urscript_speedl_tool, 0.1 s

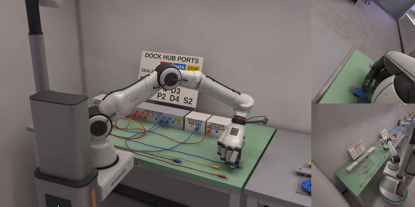R 357 826 1387, 0 100 -1, -50 -1 -86, 8, tips 24 46 155, 25 87 157, 9 62 105, -14 57 94, -30 55 84. Base. Camera 831, 0 35 94, 100 1 0

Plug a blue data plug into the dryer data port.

speedl(in_tool([0.008, 0.000, 0.010, 0.00, 0.00, 0.00]), a=5)
rq_move(241)
set_thumb([0.000, 0.000, 0.000])
set_index([0.000, 0.000, 0.000])
set_middle([0.000, 0.000, 0.000])
set_ring([0.000, 0.000, 0.000])
set_little([0.000, 0.000, 0.000])
set_base([0.000, 0.000, 0.00])
